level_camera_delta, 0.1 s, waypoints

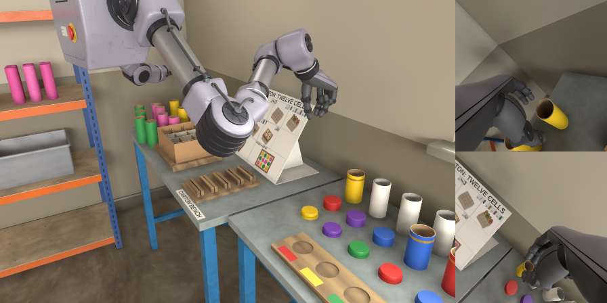R 236 301 940, 0 100 1, 80 -1 60, 21, tips 15 29 124, 22 65 125, 5 65 125, -11 40 66, -27 37 60. L -216 435 1789, -1 100 0, 0 0 -100, 62, tips 15 -9 124, 24 -85 125, 5 -85 125, -11 -40 66, -27 -38 59. Base. Camera 1374, -2 40 92, 100 4 0

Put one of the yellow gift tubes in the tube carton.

R500500500500499501499t500500500i500500499m500500500r500500500l500501499 L515515518500505499503t500503500i500499500m500499500r500500500l500500500 B500501500
